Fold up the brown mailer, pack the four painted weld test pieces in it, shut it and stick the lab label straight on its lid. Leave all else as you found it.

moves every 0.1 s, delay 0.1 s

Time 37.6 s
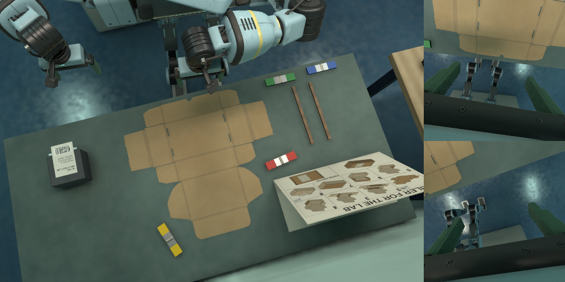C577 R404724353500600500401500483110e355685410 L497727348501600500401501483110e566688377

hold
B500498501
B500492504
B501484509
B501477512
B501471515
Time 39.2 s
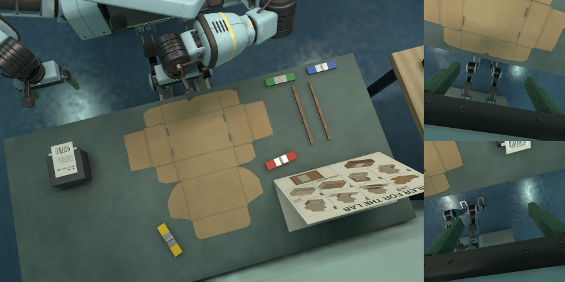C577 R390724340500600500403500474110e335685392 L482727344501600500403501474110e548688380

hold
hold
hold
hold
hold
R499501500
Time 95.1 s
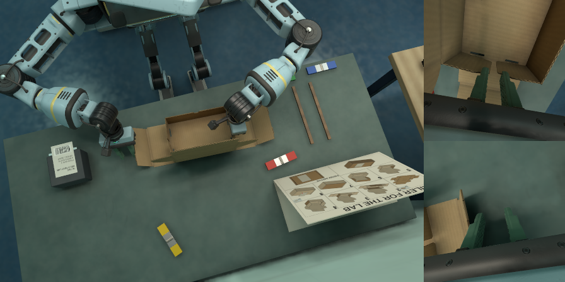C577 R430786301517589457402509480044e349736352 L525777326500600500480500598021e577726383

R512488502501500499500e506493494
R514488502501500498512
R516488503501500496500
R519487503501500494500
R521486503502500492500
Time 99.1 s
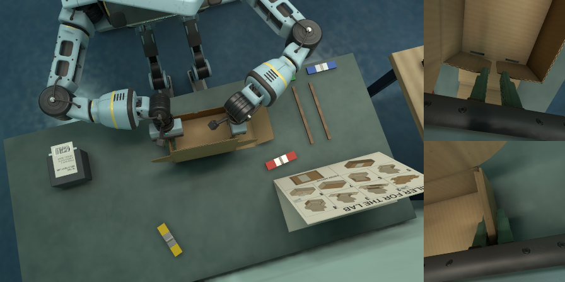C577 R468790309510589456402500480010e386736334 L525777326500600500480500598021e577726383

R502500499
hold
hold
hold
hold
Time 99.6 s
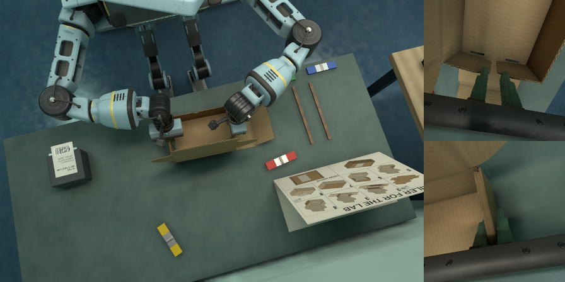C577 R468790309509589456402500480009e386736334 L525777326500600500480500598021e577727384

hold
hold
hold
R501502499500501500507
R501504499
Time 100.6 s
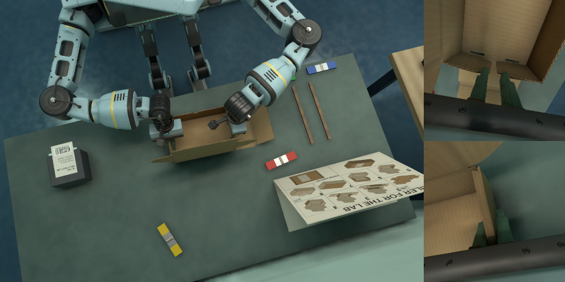C577 R468791309510589456402501480010e386737334 L525777326500600499480501598021e577727383

R500517499500500501500
R500515499499500500507
hold
L500504500501500500496
R500510498 L501493500500495501500
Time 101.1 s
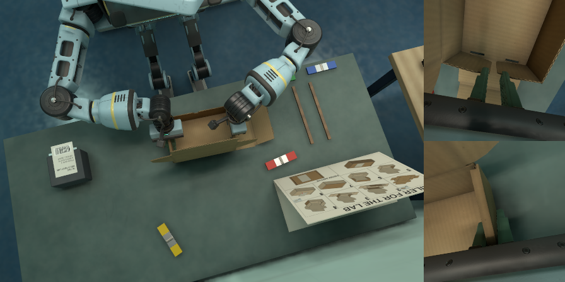C577 R468792309509590457402501480010e386738334 L525778327500600500480500598017e577727383

R501506498 L501480499498490502497
R501505498 L505475501496486503500
L509481504496484504496
L514490507496482505500
L517496508496482505500
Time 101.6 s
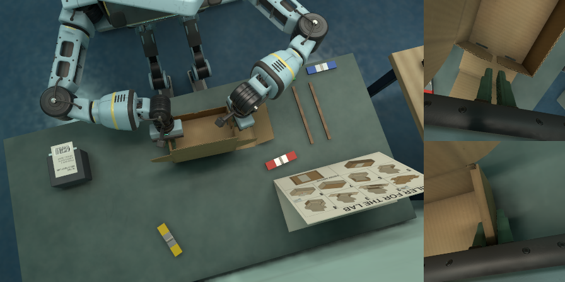C577 R468792309509590457402500480010e386738334 L529768328495600492455504589009e583724389

L519500508496482504500
L520501507496482504500
L521502505496482504500
L522502503496483504491e515502521
Re501499500 L522502501496483505500e515500521
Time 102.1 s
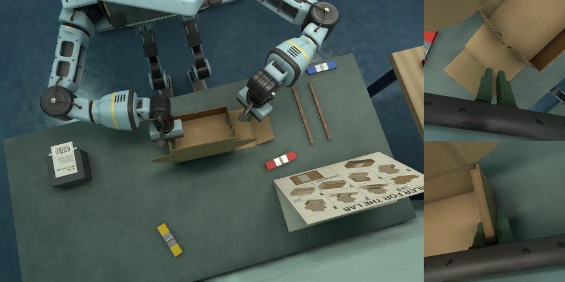C577 R468792309509590457402500480010e386738334 L540768332491598482428506569006e592726401

L523502500496482505500
L523502499496482504500
L522502499496483504500
R500505499 L522502498496482504500
L523502498496482504500
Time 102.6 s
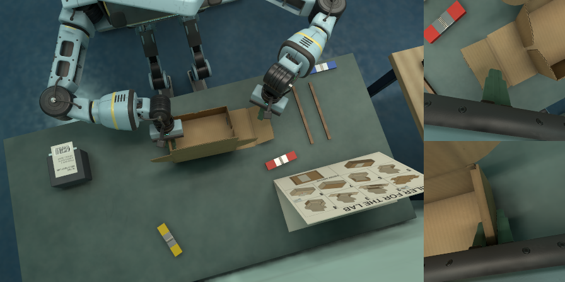C577 R468792309509590457402500480010e386737334 L552769332491595471409504541000e599727411

L523502499496482504500
L523502499496482504500
L522506498495482504500
L521509497495483504500
L518513497496483504500
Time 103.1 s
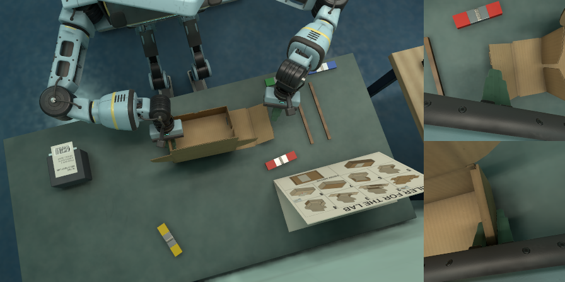C577 R468792309509590457402500480010e386737334 L564772331495592461400499509000e602730420

L515516496496482505500
L513519495496482505500e502505507
L512518495496483504500e502503506
L507511497497490502500e501504504
Le500502501
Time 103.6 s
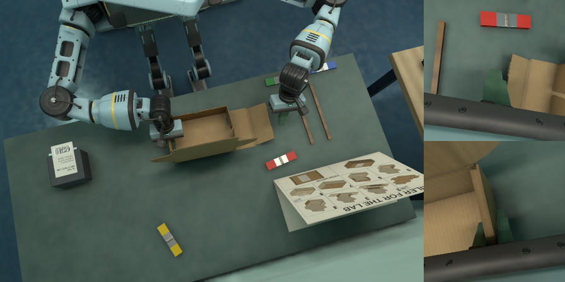C577 R468792309509590457402500480010e386737334 L570780329501589454402491481000e603732423

hold
hold
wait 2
R500505499498500500490 L497511500500499500500
L495522501
L494526500
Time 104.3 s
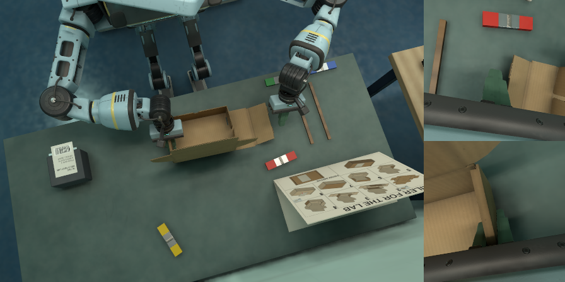C577 R468792309509590457402500480010e386737334 L569783329502589454402491480000e603734423

L494521499
L491512498
L489502497500500500522
L491492497
L494487498500500500540
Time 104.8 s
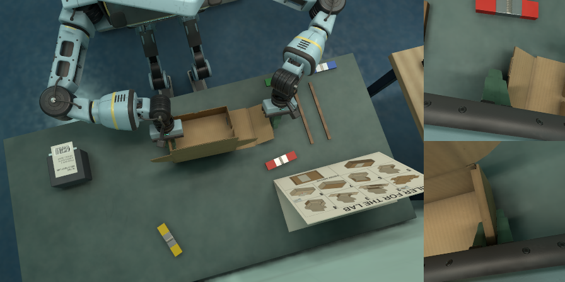C577 R468792309509590457402500480009e386737334 L565789329502589454402491480005e602737420

L493486498500500500531
L491487498500500500539
L489488497500500501500
L487488497500500502514
L484487496500500504500e498494493
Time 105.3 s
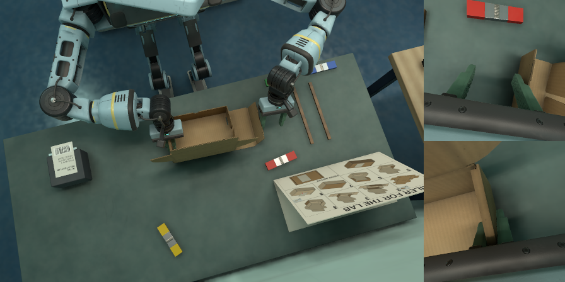C577 R468792309509590457402500480009e386737334 L560782328501589453403490479070e601735417

L482487495499500506500e499494495
L480486495498500508500
L478487495498500509500
L474488494498500511500
L472492494498501513500
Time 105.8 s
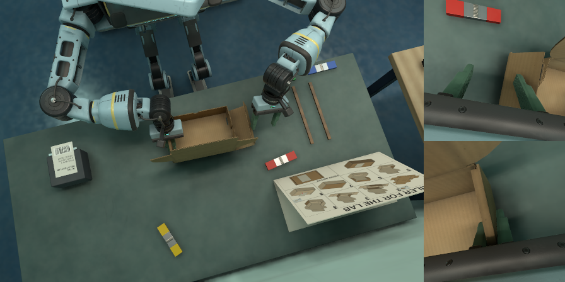C577 R468792309509590457402500480009e386737334 L550774325490587451405477480070e600733414

L471496494497501514500
L469499493497500514500
L469502493497500513500
L470505493498500512500e496507493
L472506494499501508500
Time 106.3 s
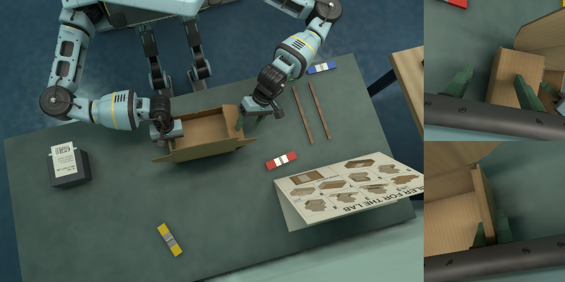C577 R468792309509590457402500480009e386737334 L534773322469579447413454481070e598738411

L474504494499501503492
L477504495500500498500
L481506496502500493488
L487509497503500487500
L493511498504500482500
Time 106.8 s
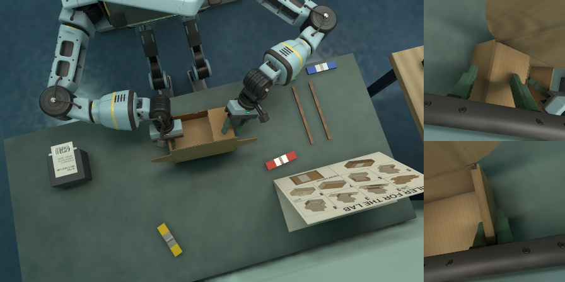C577 R468792309509590457402500480009e386737334 L521776320470580447413455482055e592738401

L498513499505500480500
L501513499505500480497
L504514500504500481500e484490480
L505512500504500483491
L506513501503500487500
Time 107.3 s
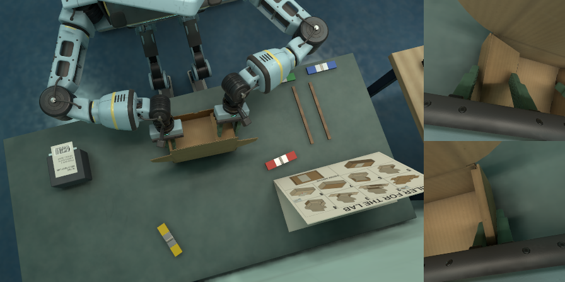C577 R468792309509590457402500479009e386737334 L521782320500588453403489479046e583734389

L505515500502500491490
L504517500501500496492
L502517500501500499497
L503512500500500500497
R500505499498501500537 L504506500500500499500
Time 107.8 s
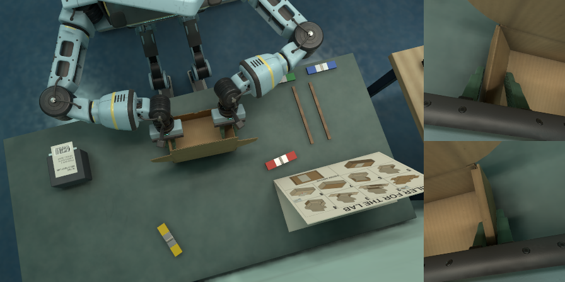C577 R468792309509590457402500479009e386737334 L523789320509589455402500479031e581736388

L505504500500500499497
L506503501501500500481
R500506499 L506502501
R499507499498501501500 L504500500500500500490
R495510498497501507500 L503499500500500500491
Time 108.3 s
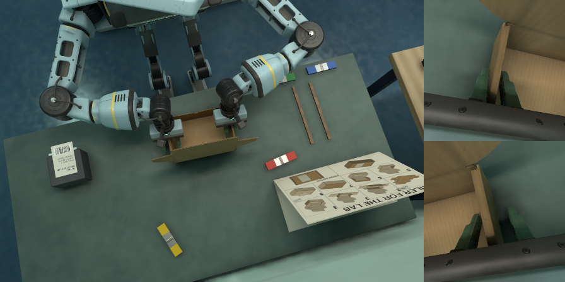C577 R468792309509590456402500480046e386737334 L524790320509589456402500480017e582737389

R491513497497500512500 L502499499500500500492
R492514497497500509500 L501500499500500500493
R496514498 L500500499500500500494
R497514498 L500500499500500500495
R498514498498500501500 L499500499500500500495
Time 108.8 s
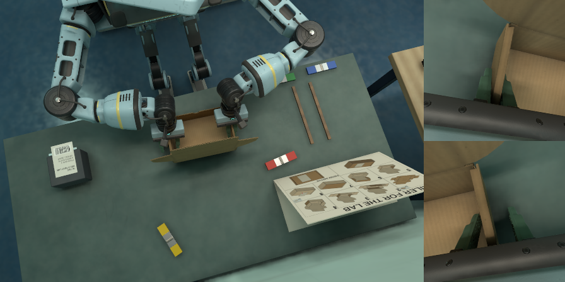C577 R466792309499589455403489480046e390736333 L525790320510589455402500479010e583737389

L499500499500500500495
hold
hold
hold
hold
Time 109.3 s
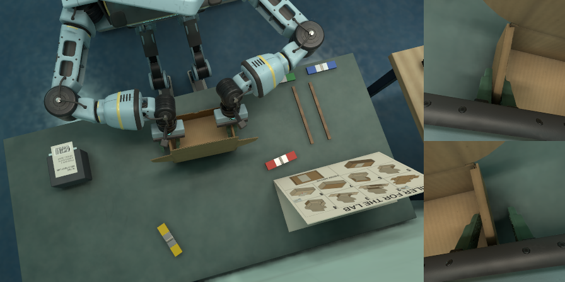C577 R466792309499589455403489480046e390736333 L525790321511589455402501479009e582736389

hold
hold
R497508497 L499501499500501502507
R497503498 L499503499
R498502498 L500507499500501501507
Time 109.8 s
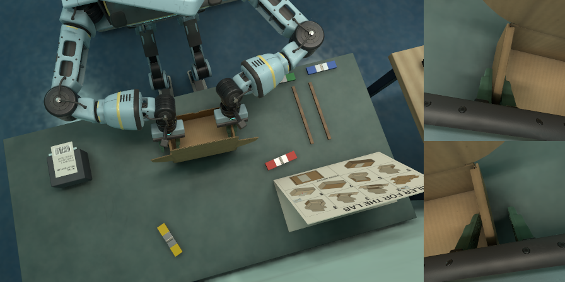C577 R466792309499590456403489480046e390735333 L525790320510589455402501479010e582737389

R498503498 L500512499
L500516499501500501507
L500518500
L500517499e500505501
L500516499
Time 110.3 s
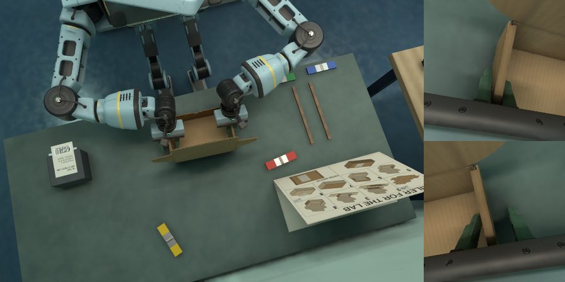C577 R466792308498589454403488481046e390735333 L525791321510589456402501479010e582738389

hold
hold
L500514498499501500536
hold
hold
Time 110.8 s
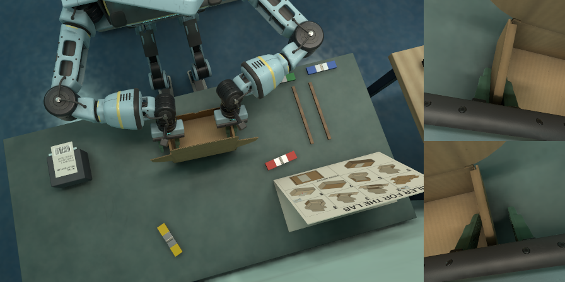C577 R466792308498589454403488481046e390735333 L525792321509590457402500480028e582737389

hold
hold
hold
L505513499499500495500
L509513500500500489500
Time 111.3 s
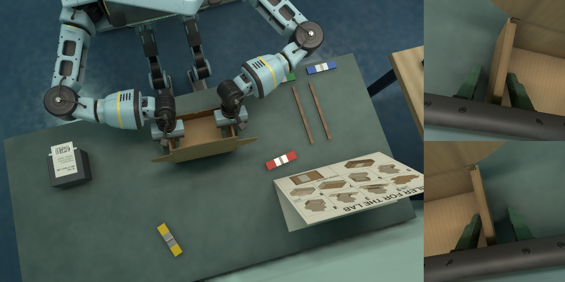C577 R466792308498589454403488481046e390735333 L525792321510590457402501480046e582737389

L510513500500500488500
L507514499500500493500
L505514499
hold
hold
R499500499 L504504498
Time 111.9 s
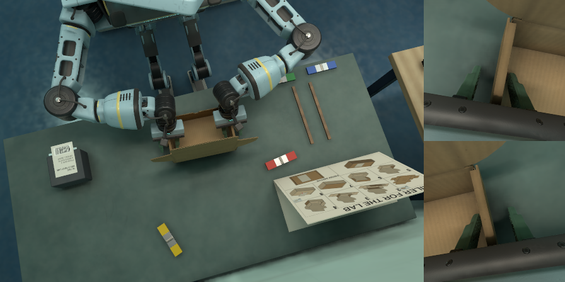C577 R466792308498589454403488481046e390735333 L527792321518590459403511480046e580736387

R499493499 L504492498498500498500
R499474499 L504471498e503483501
R500455500e498474499 L502454499498501499500e502474501
R498445501e497469500 L500452501500505499500e503474503
R492448503e492472502 L501459502503511499500
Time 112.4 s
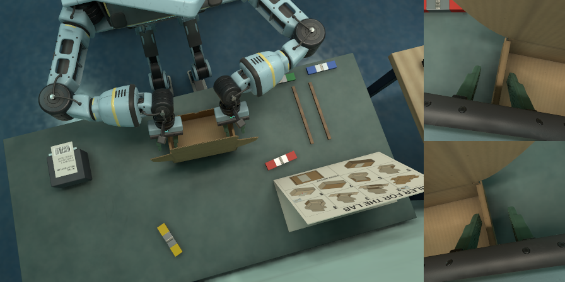C577 R465775308498588453403488481046e389726333 L528776321519589458402513483046e581727387

R476464507501500500500e478483505 L508469504505515499500
R460477511502500500500e462491509 L516475506505517499500
R451488514504499499500e452497514 L522484510505518499500
R449493515506499499500e447498519 L527492512505518499504
R448496515507499499500 L530498513506518499500
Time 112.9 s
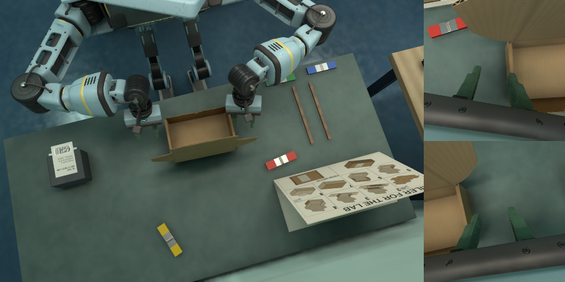C577 R445763314500591458403490479046e368721340 L537764325508592463402514515050e589722397

R448497516507500499505 L531501513506518499503
R447498516508500500500 L530502512506518499500
R447496516508499500504 L530499508505518498504
R448496516507499499500 L528501499506518498500
R448495516507499499503 L525503488506518499503
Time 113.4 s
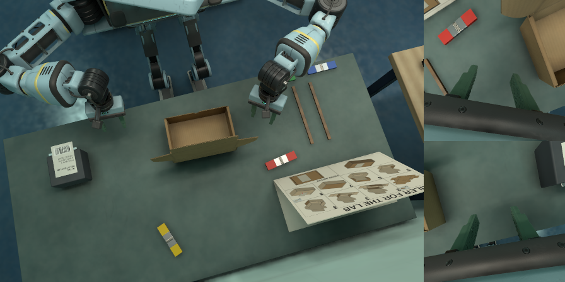C577 R420761322502595469403494477055e347722353 L551764330500596471412513545057e596722407

R448496515507499499500 L519504477506518499500
R448496515507499499504 L513505471506518499500
R447495516507500499500 L509505469505518498500
R451495515507500500500 L509504470505518498500
R469497510505500500500 L509505470505518499500
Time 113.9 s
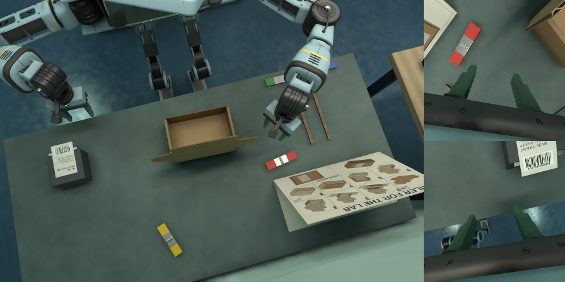C577 R390758332505598481403500475062e325725383 L560766315493599484434507575060e589723396

L510506469505518499503
L512510470505518498500
L514513473505517498500
L518520479503512498500
L522527482501506499500
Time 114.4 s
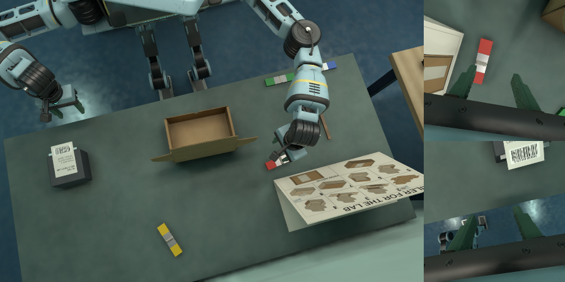C577 R387758333505599483403500475062e324725385 L567772301491600496460500591063e572725380

R500500500 L519523487500502499500
L509511493
L503501498
L501500500
hold
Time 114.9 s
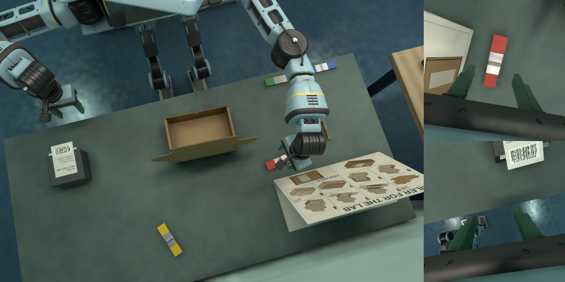C577 R387758333504598483403500475062e324725385 L572778298492600497461500592063e565727376

hold
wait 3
L500500501
R500500501 L500499501
hold
hold
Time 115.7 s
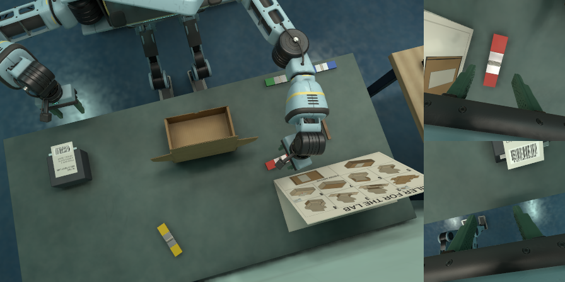C577 R387758333504599483403500475062e324725385 L572778298492600496461500592063e566727376

hold
L499519501500500500489
L499535501500500500484
R500500500 L500537501
L500525500
L499516500
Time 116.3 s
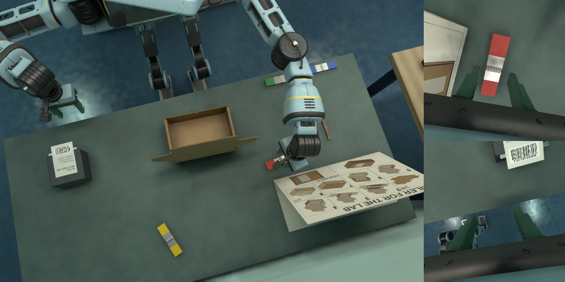C577 R387758333504599483403500475062e324725385 L572790298492600497461500592047e566734376

L499510500
L500505500
hold
hold
L500500500500500500460
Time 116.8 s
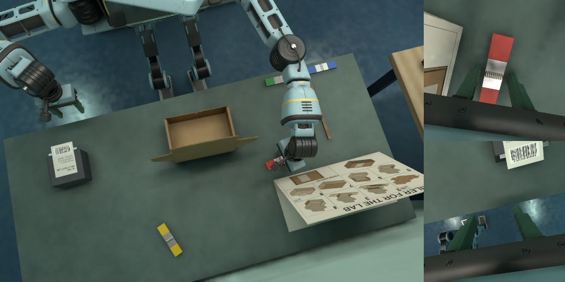C577 R387758333504599483403500475062e324725385 L572794298492600496461500592047e566736376

L500500500500500500460
L500500500500500500460
L500500500500500500467
hold
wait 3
L500496500e503495501
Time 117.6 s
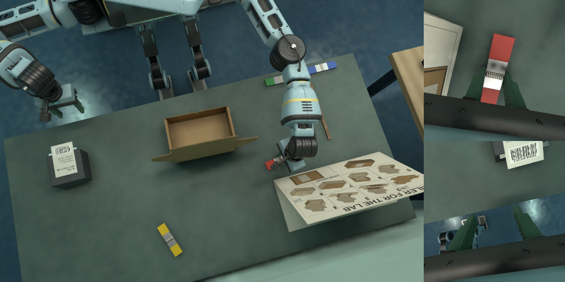C577 R387758333504599483403500475062e324725385 L572794298492600496461500592030e566736376

L499477501e506485500
L496456502
L489445506500498500500
L484451513500495500500
L483462522500490500500
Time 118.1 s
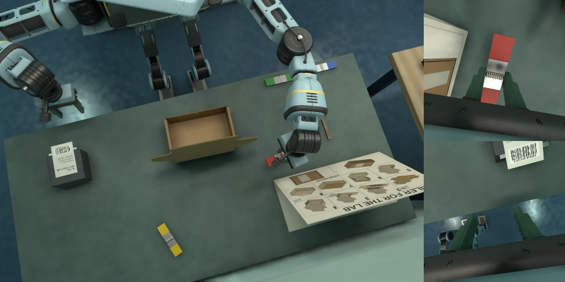C577 R387757333505598483403500475062e324725385 L569777300493600496459500591030e570728378

R500500500 L484473531501484501500e530488525
L484483538501481501500e532492531
L485490542500481501500e531496532
L486494544501481501500e528499533
L485494544501481501500e523499530
